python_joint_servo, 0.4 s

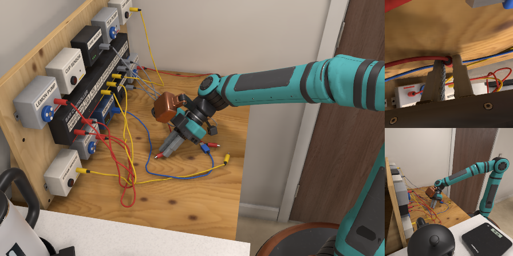R joints 55 -6 126 60 63 -108, 502 -326 16, 73 31 -61, -39 92 0, 12. Camera 555 428 738, -13 -75 -65, -98 18 -1
arm.servo_j([0.956, -0.106, 2.194, 1.046, 1.103, -1.890])
arm.gripper.move(0.012)

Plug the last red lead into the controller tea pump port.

arm.servo_j([0.955, -0.118, 2.175, 1.034, 1.118, -1.861])
arm.gripper.move(0.006)
